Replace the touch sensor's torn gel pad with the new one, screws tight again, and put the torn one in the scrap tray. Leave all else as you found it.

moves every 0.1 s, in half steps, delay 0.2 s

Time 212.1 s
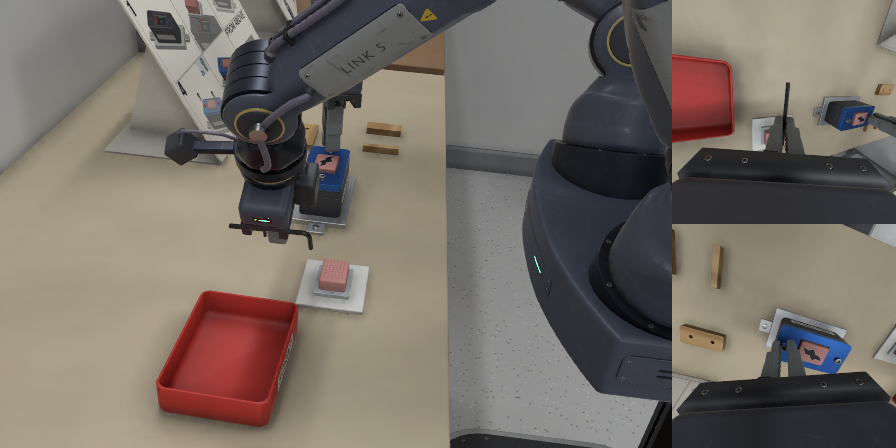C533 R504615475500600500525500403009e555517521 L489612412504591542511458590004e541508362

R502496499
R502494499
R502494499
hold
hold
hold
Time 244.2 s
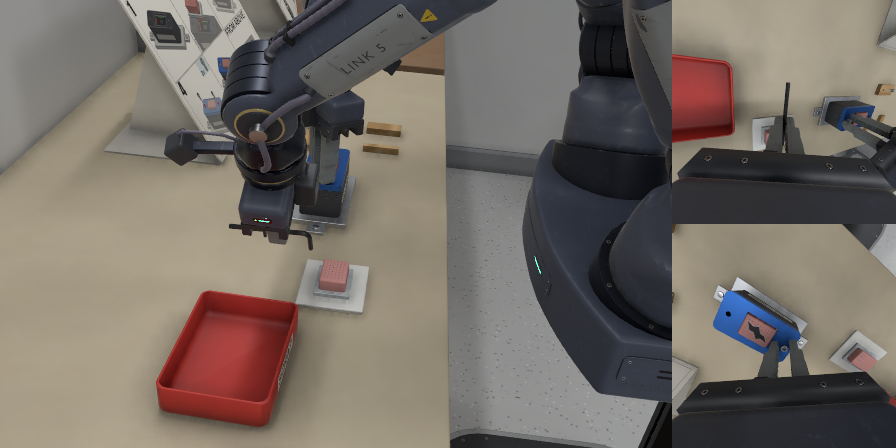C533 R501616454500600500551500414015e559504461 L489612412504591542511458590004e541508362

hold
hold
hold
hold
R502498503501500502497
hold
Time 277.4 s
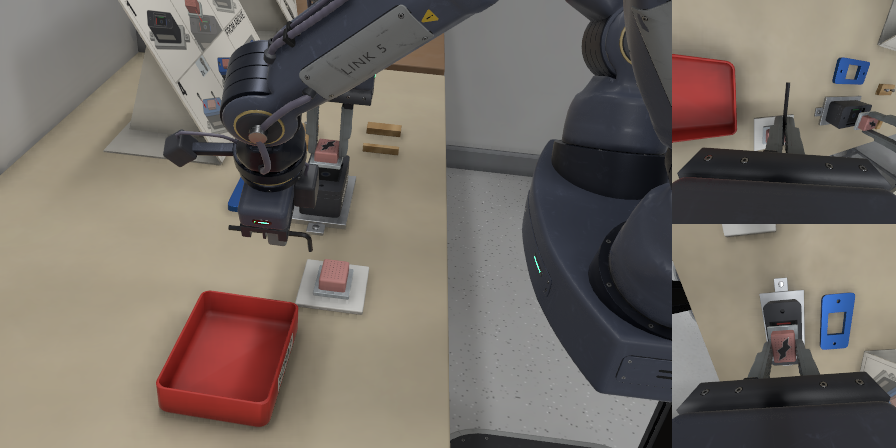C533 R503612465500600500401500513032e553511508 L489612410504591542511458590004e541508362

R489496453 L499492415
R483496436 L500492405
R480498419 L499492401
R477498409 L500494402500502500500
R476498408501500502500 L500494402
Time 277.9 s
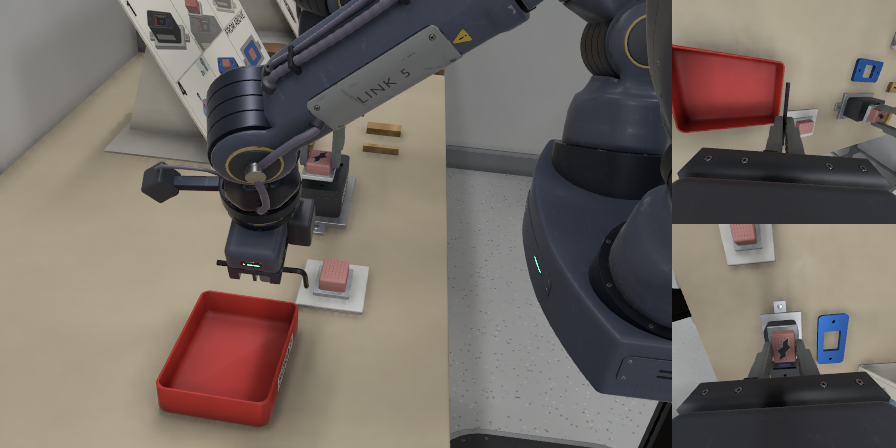C533 R500611453501600500401501513032e549513502 L488610390504591542511458590004e545507354

R477498409 L500494402
R476498408 L500490402
R474498409 L501490404
R474500409 L500490405
R477500409 L496490407
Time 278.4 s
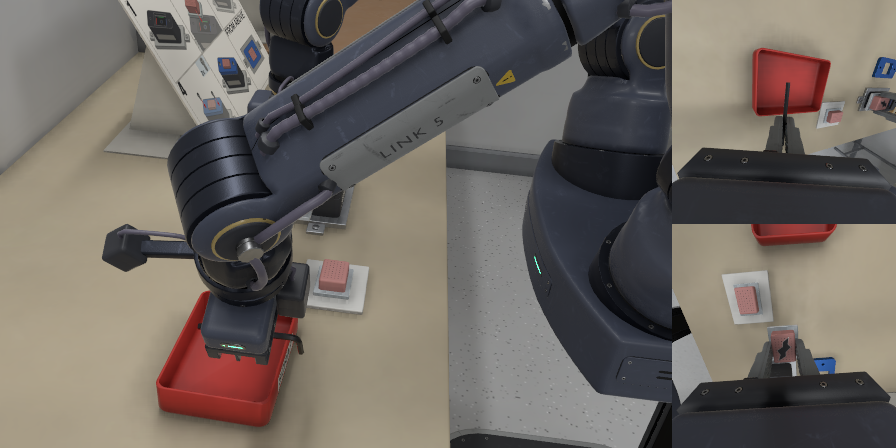C533 R492611428500600501401500513032e539519485 L488608363504591542512457590004e549509345

R477498407 L496490414499500498500
R477496407 L500494428
R476496408 L503496450
R475500410 L502496468
R475510410 L503496485
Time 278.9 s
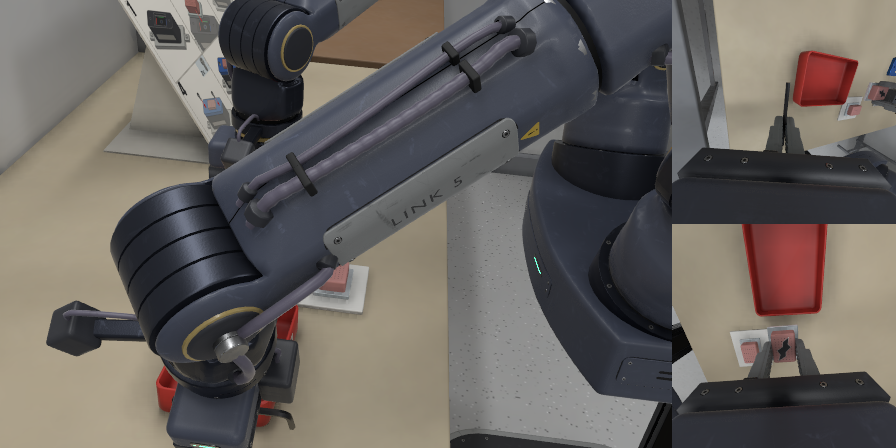C533 R485611403500600501401500513032e534530463 L487607341505591542512458590004e548513339

R480522419 L502498496
R490540448
R497554479
R499548498
R499536503
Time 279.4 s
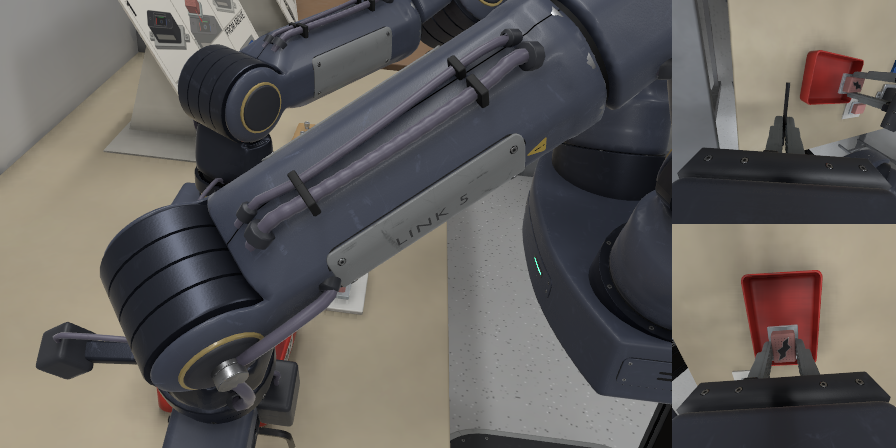C533 R480618384500600501401500513032e535549440 L487607337505591542512458590004e548514337

R501524502
R501516502
R501506502
hold
hold
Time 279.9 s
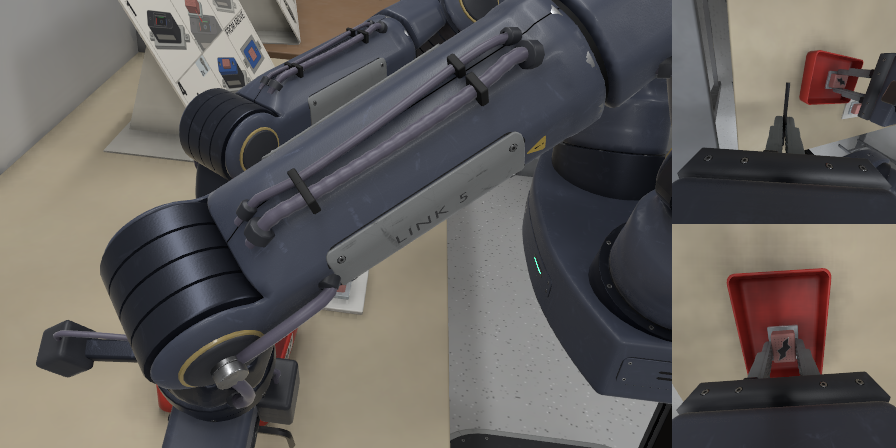C533 R480626383500600500401500513032e534554439 L487607338505591542512458590004e548514338

hold
hold
hold
R505498504
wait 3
R502500503
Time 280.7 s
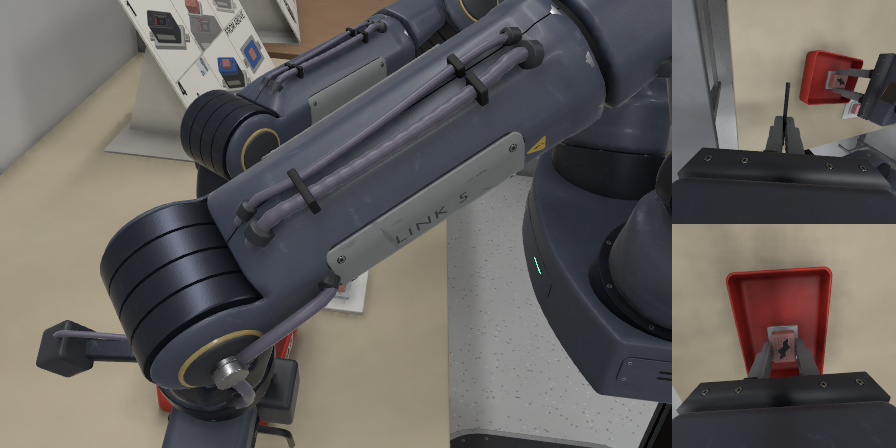C533 R480626384500600500401500513032e534554439 L487607338505591542512458590004e548514338

R502504503
hold
hold
hold
R504498502500500500513
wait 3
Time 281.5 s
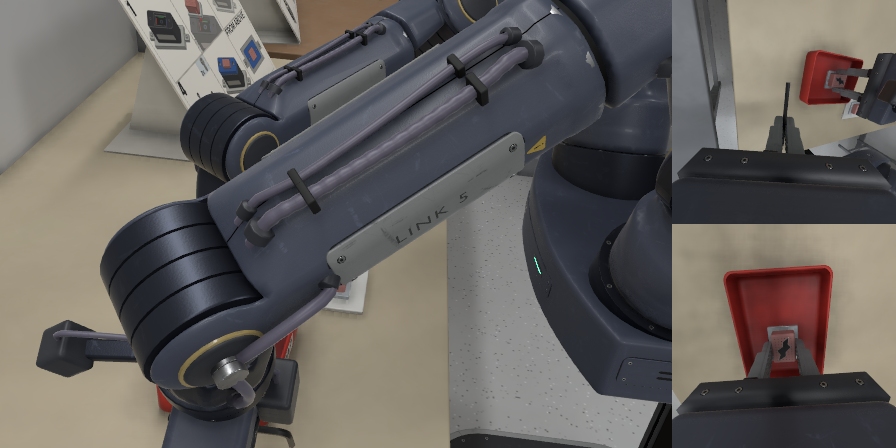C533 R480627384500600500401500513032e534554440 L487607338505591542512458590004e548514338

hold
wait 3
R503484501
R503466501
R506444503
R513436511
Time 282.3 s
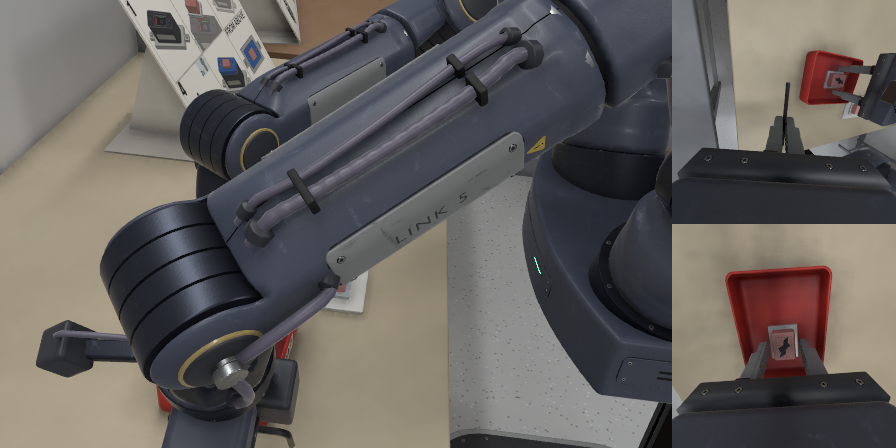C533 R480625384500600500401500513045e534554439 L487607338505591542512458590004e548514338

R529450529e495440547
R543472549
R555488565500502500500
R564496576
R568500583
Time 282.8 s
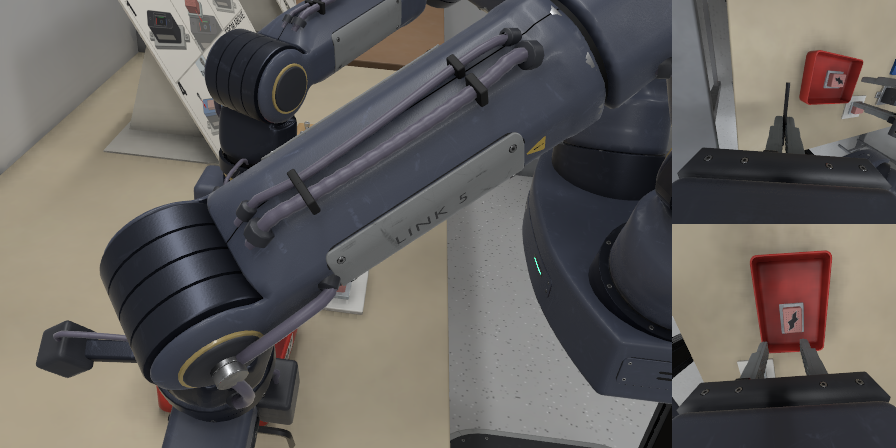C533 R486614391500600500401500513045e534540449 L487607338505591542512458590004e548514338

R570500584
R562508573
R550522557
R534532538
R516534519
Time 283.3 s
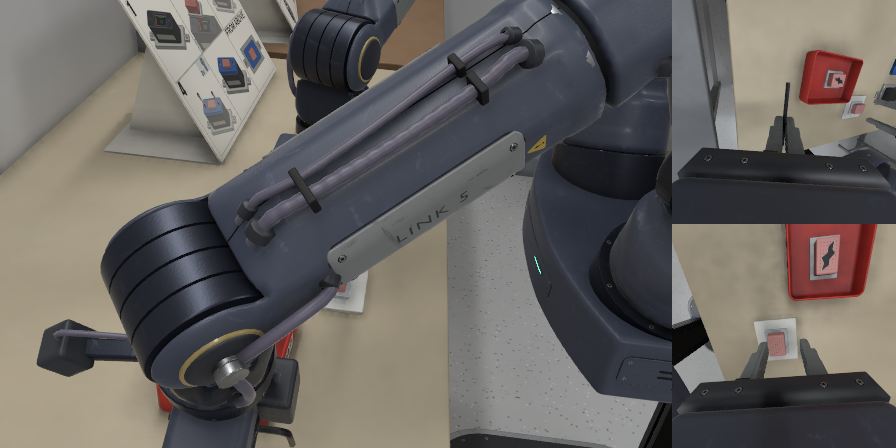C533 R503615410499600500401499514045e538522470 L487607338505591542512458590004e548515337

R506524506
R504512502
R503502501
hold
hold
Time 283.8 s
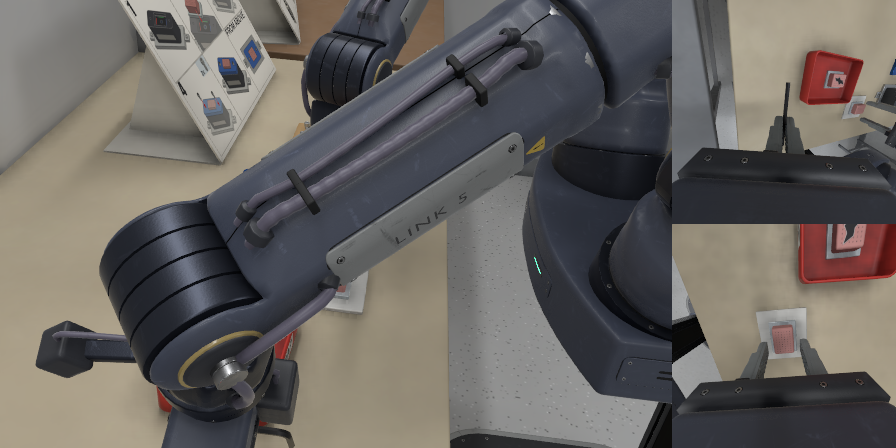C533 R505621414500600501401500514045e538521472 L487607337505591542512458590004e548515337

hold
R501504502
R501510502498500501497
R503518501
R503522501
R503520501
R503512501
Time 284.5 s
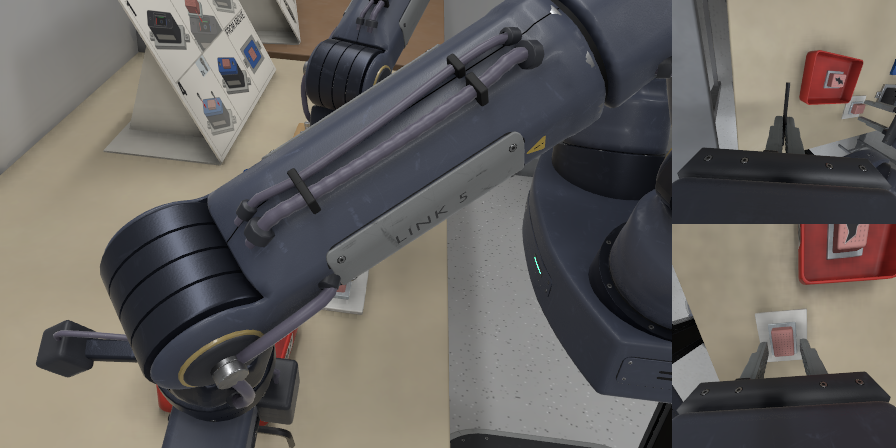C533 R505624414500600500401500514045e537522472 L487607338505591542512458590004e548515337

hold
R503500501
R503498501500500500497
hold
R503498501500500500497
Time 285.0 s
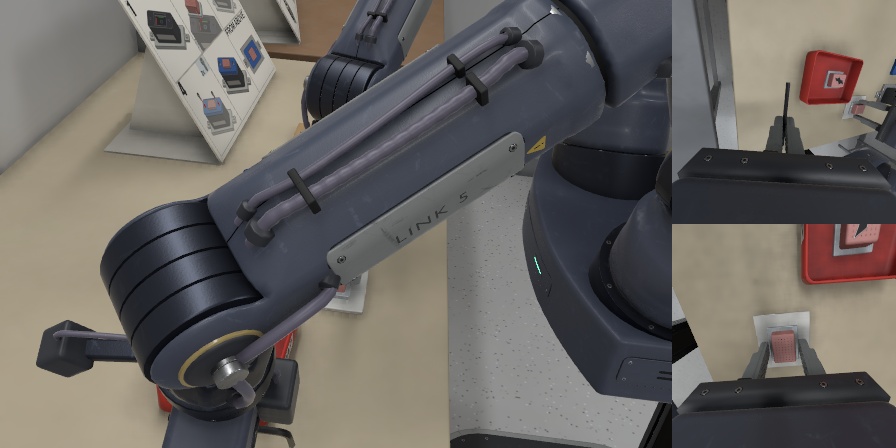C533 R506627413500600500401500514042e537524471 L487607338505591542512458590004e548515337

hold
R501500502498500501497
hold
R502498503500500500497
hold
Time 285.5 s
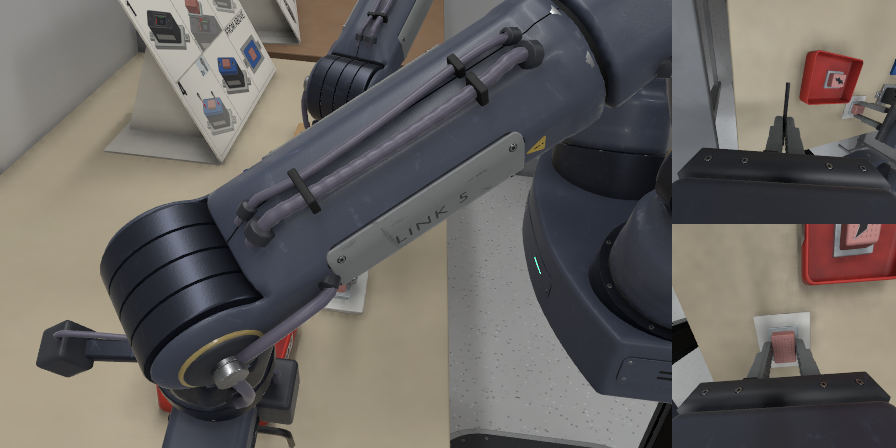C533 R506627413500600500401500514033e536524471 L487607338505591542512458590004e548515337

hold
hold
R503492501
R503484501
R503468501
R502456503e507488517
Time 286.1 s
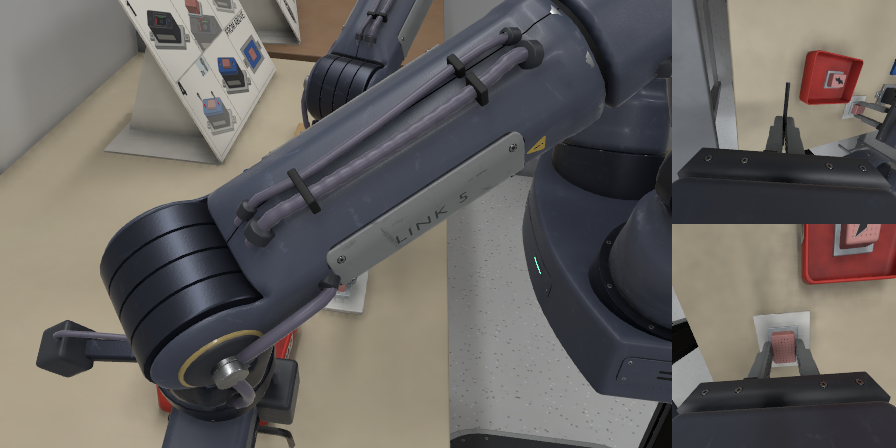C533 R506627413500600500401500514032e537524471 L487607338505591542512458590004e548515337

R502442511e511480523
R502434522 L502498503
R503448545 L503498517
R502470566 L503500533
R498486580 L504502554
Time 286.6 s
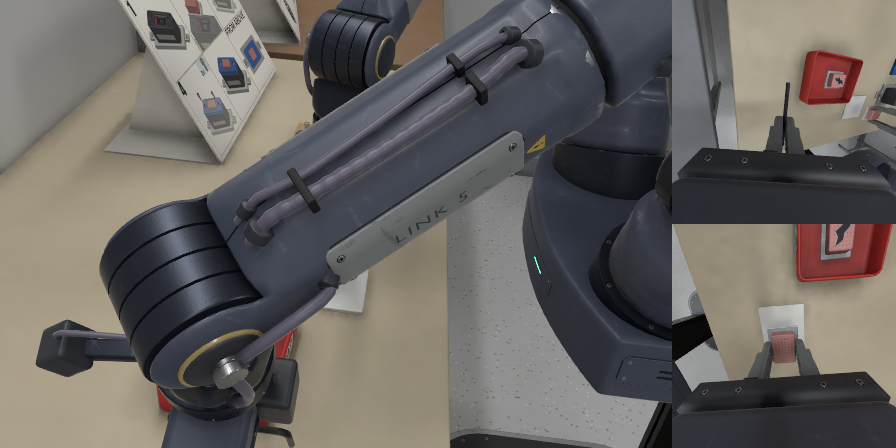C533 R506614415499600500401500514032e540518476 L487607338505591542512458590004e548514337

R497492581 L504504570
R496496584 L505504588
R496498584 L506504596
R495500582 L505506599
R497498581 L505506599
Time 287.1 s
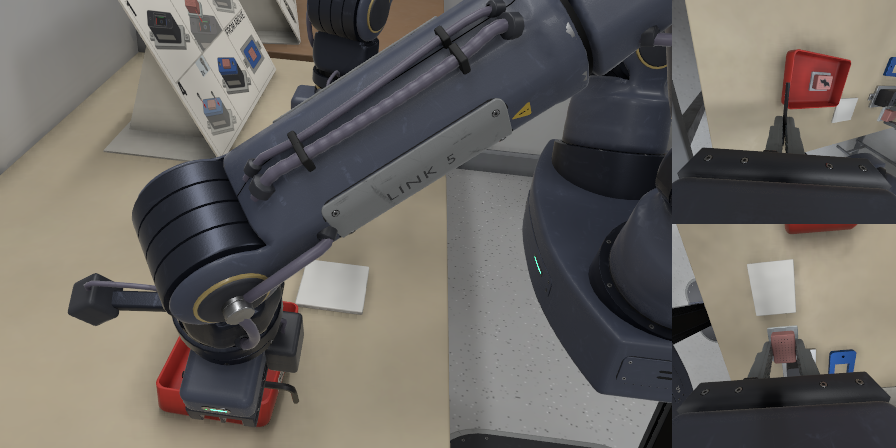C533 R505610435500600500401500514032e546513490 L487608353505591542512458590004e549511342

R497496581 L505504599
R496496579 L505502599
R498502568 L505502599
R500506558 L506504601
R500516539 L506504601
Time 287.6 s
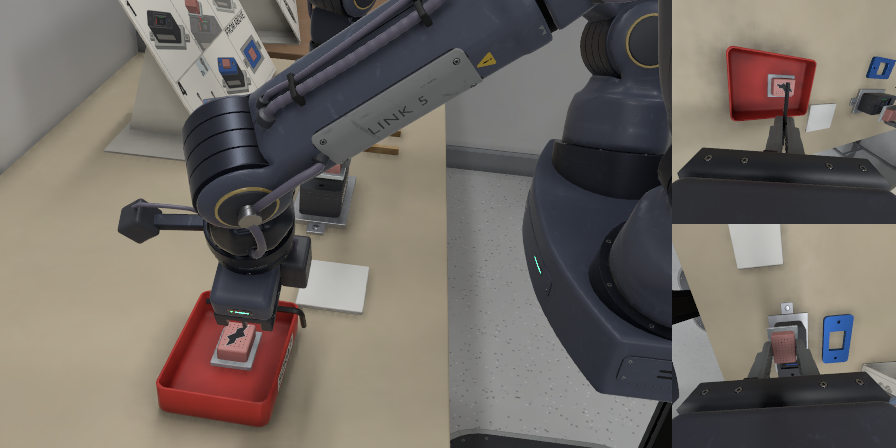C533 R503610456500600500401500514032e552510503 L488610378505591542512458590004e547508349

R501522521 L504502597
R501522506 L503504589
R500514500 L502506573
L503502552
L503498533
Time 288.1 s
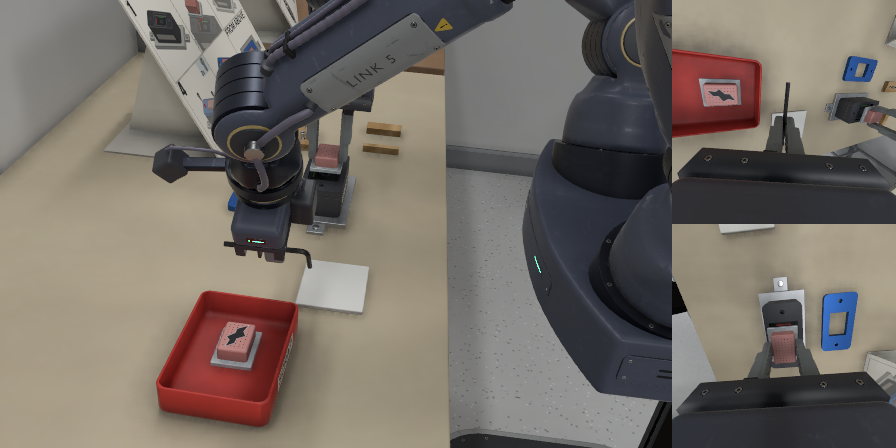C533 R503614465500600500401500514032e552511507 L489611404505591542512458590004e543508358

L503498517
L503498505
hold
hold
hold
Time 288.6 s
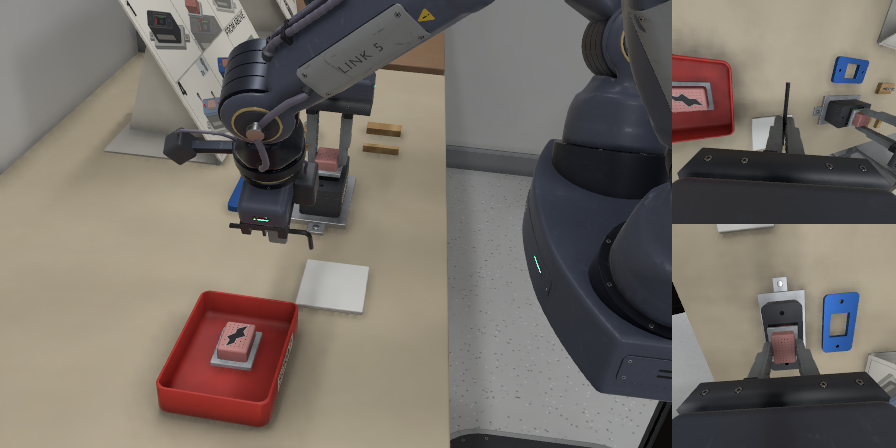C533 R503615465500600500401500514032e552512507 L489612412505591542512458590004e541508362

hold
R502500499
hold
hold
R502498499
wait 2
R500502500
R499504498
hold
R502502499
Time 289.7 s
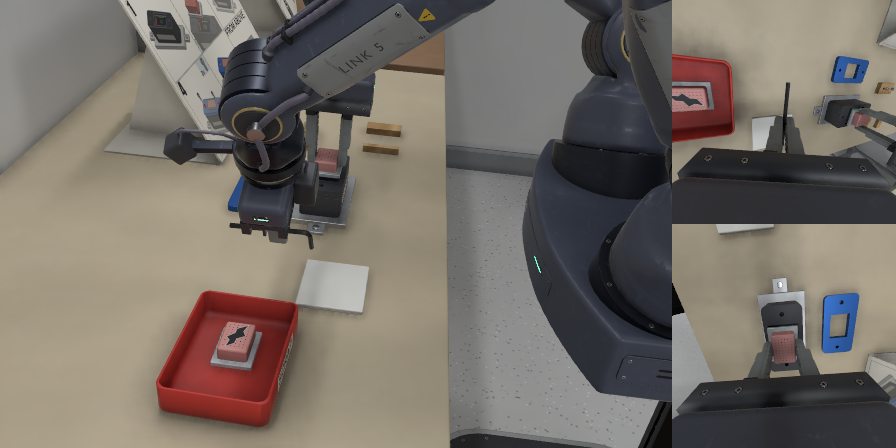C533 R502615464500600500401500514032e552512507 L489612412505591542512458590004e541508362

R502504499
R502506499
hold
hold
R500502500
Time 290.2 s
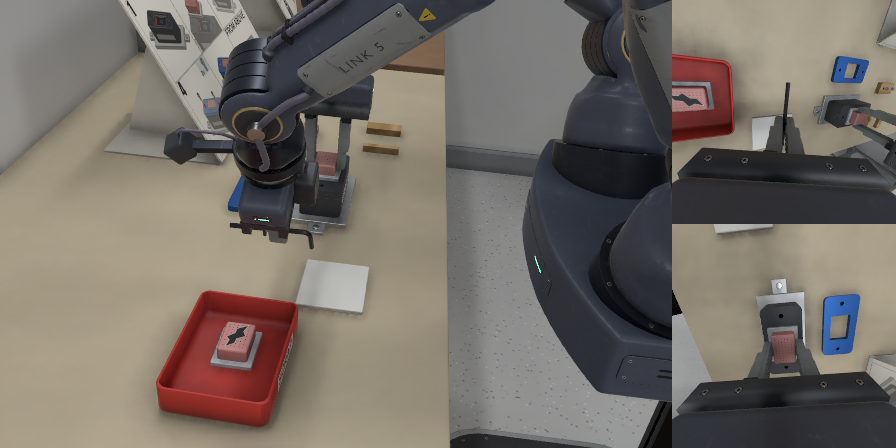C533 R502616464500600500401500514032e551513506 L489611412505591542512458590004e541508362

hold
hold
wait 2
R503502501
R503504501
hold
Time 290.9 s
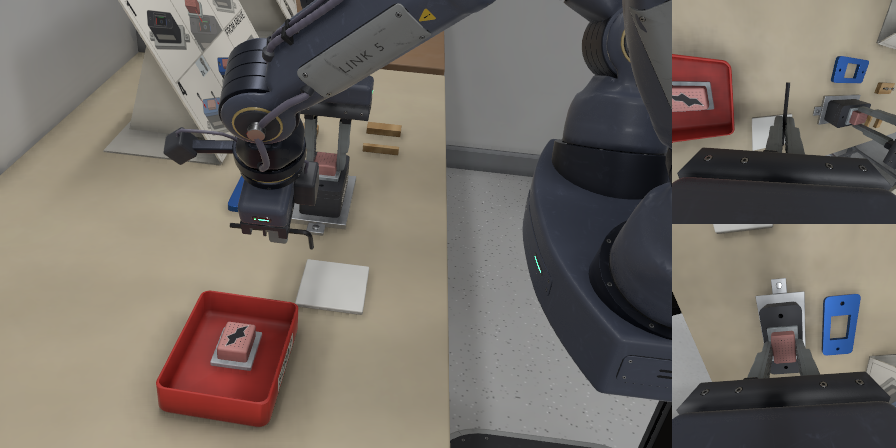C533 R502617464500600500401500514032e551513507 L489612412505591542512458590004e541508362

hold
R502502499
hold
hold
R503498501
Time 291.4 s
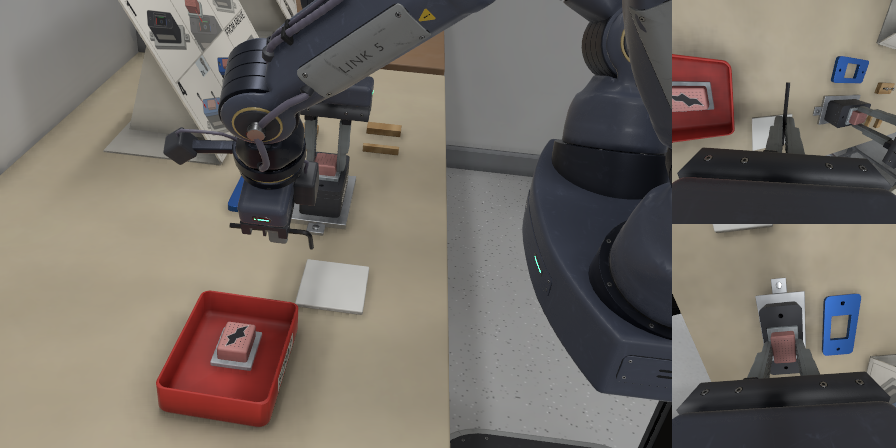C533 R502617464500600500401500514032e551513507 L489612412505591542512458590004e541508362

R504498502
hold
hold
R503500501
R503502501
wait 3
R502504499
